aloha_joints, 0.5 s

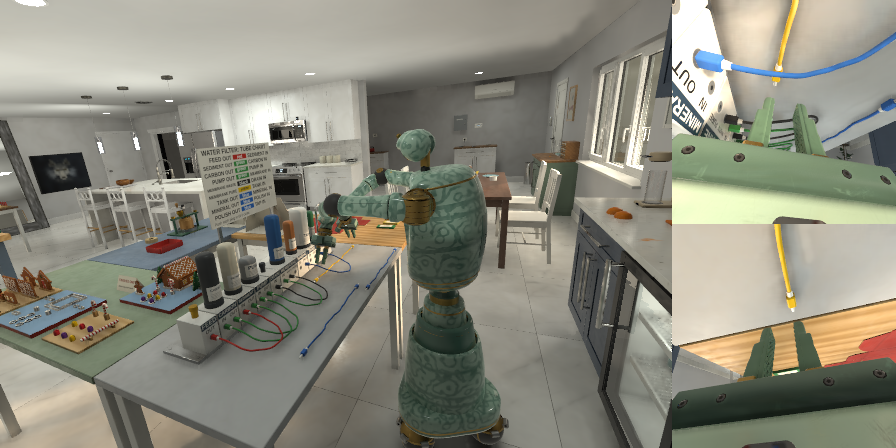R joints 108 23 -127 83 -124 100 -62, 541 -267 91, 1 -50 -87, 100 0 1, 24. L joints 102 3 -120 68 -126 111 -62, 541 123 91, 1 51 -86, -100 1 -1, 24. Torso joints 306. Base. Camera -146 1317 654, 43 -86 -27, -90 -42 -8
[1.778, 0.053, -2.090, 1.192, -2.191, 1.935, -1.081, 0.22, 1.886, 0.409, -2.225, 1.456, -2.167, 1.745, -1.078, 0.22, 0.306, 0.000, 0.000, 0.000]

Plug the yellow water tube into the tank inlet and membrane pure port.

[1.636, 0.039, -2.118, 1.017, -2.206, 1.815, -1.114, 0.22, 1.734, 0.396, -2.235, 1.278, -2.183, 1.624, -1.100, 0.22, 0.306, 0.000, 0.000, 0.000]
